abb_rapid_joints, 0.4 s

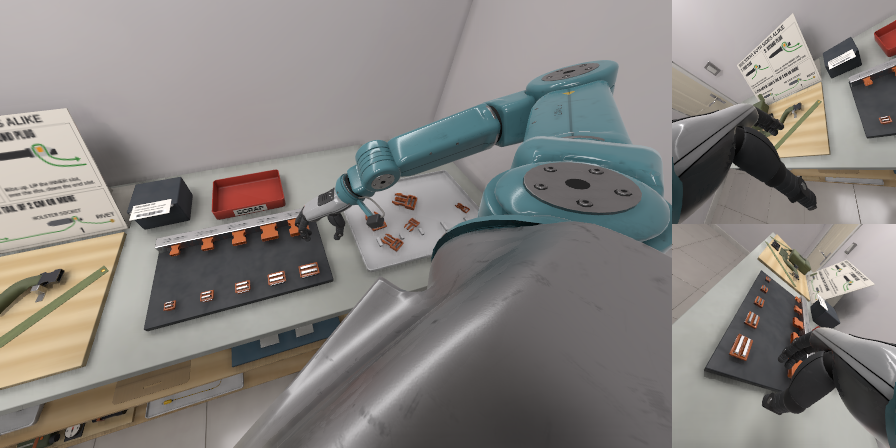R joints 82 88 -104 134 57 -35 20, 355 -287 66, 0 0 -100, 80 60 0, 53, tips 15 13 125, 23 81 125, 6 81 125. L joints 52 36 -24 129 41 -115 44, 462 226 227, 0 0 -100, -100 0 0, 96, tips 15 12 123, 21 -106 124, 4 -106 125. Torso joints 329. Base. Head -49 52. Camera 110 -57 529, 41 -47 -78, -75 -66 0
T_ROB_R: MoveAbsJ [81.8,88.4,-103.6,134.2,56.6,-35.0,20.3], vmax, fine, tool0;
T_ROB_R: g_MoveTo 53.0;
T_ROB_R: Set_thumb [14.8,12.9,124.5];
T_ROB_R: Set_index [23.4,81.2,125.4];
T_ROB_R: Set_middle [6.5,80.6,125.3];
T_ROB_L: MoveAbsJ [51.7,36.0,-23.9,129.0,40.9,-115.1,43.7], vmax, fine, tool0;
T_ROB_L: g_MoveTo 96.0;
T_ROB_L: Set_thumb [15.2,12.0,123.1];
T_ROB_L: Set_index [21.2,-105.7,124.2];
T_ROB_L: Set_middle [4.1,-106.2,125.3];
Set_torso [329.4];
Set_base [0.0,0.0,0.0];
Set_head [-48.7,51.5];

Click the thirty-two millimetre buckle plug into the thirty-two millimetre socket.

T_ROB_R: MoveAbsJ [80.2,100.2,-102.2,123.5,103.3,-34.5,-44.0], vmax, fine, tool0;
T_ROB_R: g_MoveTo 53.4;
T_ROB_R: Set_thumb [14.9,12.6,124.5];
T_ROB_R: Set_index [23.5,81.2,125.4];
T_ROB_R: Set_middle [6.5,80.0,125.0];
T_ROB_L: MoveAbsJ [51.8,36.0,-24.0,129.0,40.8,-115.2,43.7], vmax, fine, tool0;
